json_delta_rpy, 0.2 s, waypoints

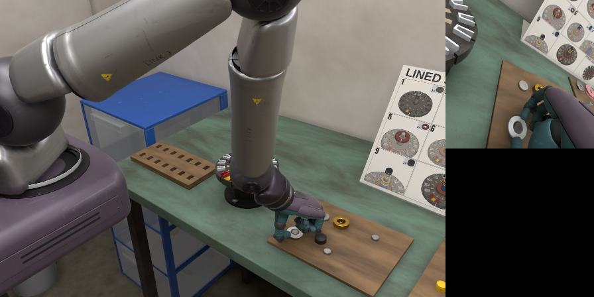R 444 -195 13, 0 0 -100, 94 -35 0, 16, tips 17 24 107, 17 67 108, 6 44 70, -10 40 62, -21 39 56. Base. Camera -128 -538 592, 64 60 -48, 66 -75 -6

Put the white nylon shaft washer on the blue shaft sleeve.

{"arm": {"position": {"x": 0.0, "y": 1.3, "z": 27.2}, "grip": 0.01, "thumb": {"thumb_x": 0.0, "thumb_y": 2.9, "thumb_z": -1.4}, "index": {"index_x": 0.9, "index_y": -4.8, "index_z": -1.6}, "middle": {"middle_x": 0.0, "middle_y": 0.0, "middle_z": -3.0}, "ring": {"ring_x": 0.0, "ring_y": 0.0, "ring_z": -3.0}, "little": {"little_x": -0.1, "little_y": -0.2, "little_z": -1.5}}, "base": {"forward": 0.1, "left": 0.0, "turn_left": 0.0}}
